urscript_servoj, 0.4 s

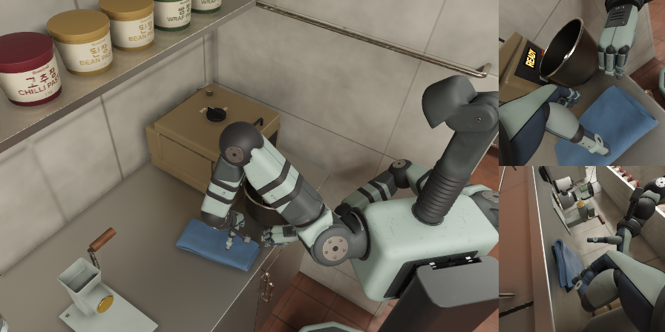R joints 69 -7 63 100 -10 34 -124, 277 285 41, 28 48 -83, -6 87 49, 0, tips 18 37 68, 14 40 105, 5 37 63, -8 34 56. L joints 151 33 -56 132 -40 -7 -90, 294 384 90, -8 4 -100, -83 54 9, 81, tips 13 11 103, 18 -89 104, 4 -89 105, -11 -90 102. Torso joints 772. Camera -389 519 1086, 69 -17 -71, -19 -98 5
servoj([1.1971, -0.1206, 1.1069, 1.7375, -0.1765, 0.5971, -2.1559]) # right
rq_move(255) # right
set_thumb([0.018, 0.037, 0.068]) # right
set_index([0.014, 0.040, 0.105]) # right
set_middle([0.005, 0.037, 0.063]) # right
set_ring([-0.008, 0.034, 0.056]) # right
servoj([2.6391, 0.5743, -0.9800, 2.3102, -0.6944, -0.1264, -1.5753]) # left
rq_move(0) # left
set_thumb([0.013, 0.011, 0.103]) # left
set_index([0.018, -0.089, 0.104]) # left
set_middle([0.004, -0.089, 0.105]) # left
set_ring([-0.011, -0.090, 0.102]) # left
set_torso([0.772])

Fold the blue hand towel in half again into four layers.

set_thumb([0.018, 0.038, 0.068]) # right
set_index([0.014, 0.039, 0.104]) # right
rq_move(62) # left
set_thumb([0.013, 0.010, 0.103]) # left
set_index([0.014, -0.089, 0.104]) # left
set_middle([0.005, -0.037, 0.064]) # left
set_ring([-0.009, -0.033, 0.061]) # left
